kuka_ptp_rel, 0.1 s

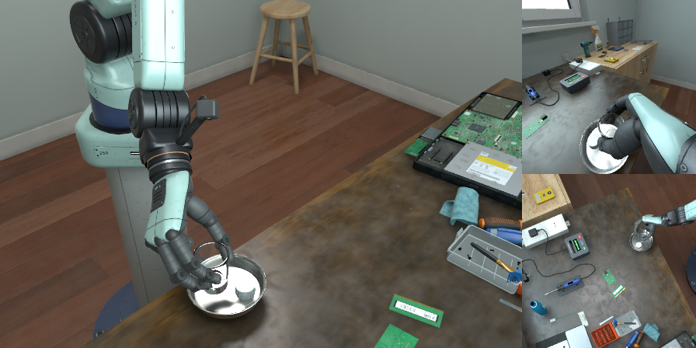R joints -50 34 -26 127 -1 -31 73, 489 250 67, 27 61 -74, 93 -38 3, 33, tips 15 21 124, 23 67 124, 6 71 125, -10 42 56, -22 42 51. Camera 935 335 540, -81 -4 -58, -4 100 -1

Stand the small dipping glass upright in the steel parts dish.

PTP_REL {A1 0.08, A2 0.39, A3 0.13, A4 -0.04, A5 0.10, A6 -0.33, A7 0.05}
GRIP(18.1)
